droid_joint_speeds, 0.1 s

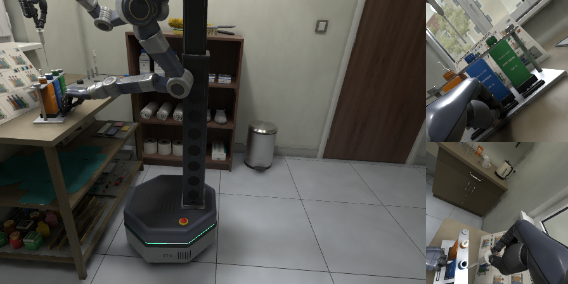R joints 17 81 -52 83 81 -84 -8, 503 31 1120, 3 7 -100, 37 93 8, 0, tips 15 36 124, 16 52 126, 7 44 67, -10 42 60, -21 40 55. L joints 29 -28 -44 98 -87 -15 71, 438 51 790, 57 -2 -82, -82 2 -58, 0, tips 12 -48 121, 21 -48 125, 4 -53 127, -12 -47 121, -28 -49 110. Torso joints 578. Base. Camera -144 1173 1199, -5 -89 -45, -100 3 5

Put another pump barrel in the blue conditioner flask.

[-0.10, -0.07, -0.06, -0.04, -0.06, 0.08, -0.05, 1.00, 0.000, 0.000, 0.000, 0.000, 0.000, 0.000, 0.000, 0.000, 0.000, 0.000, 0.000, 0.000, 0.000, 0.000, 0.000, 0.00, 0.00, 0.00, 0.00, 0.01, 0.01, -0.01, 1.00, 0.000, 0.000, 0.000, 0.000, 0.000, 0.000, 0.000, 0.000, 0.000, 0.000, 0.000, 0.000, 0.000, 0.000, 0.000, 0.000, 0.000, 0.000, 0.00]
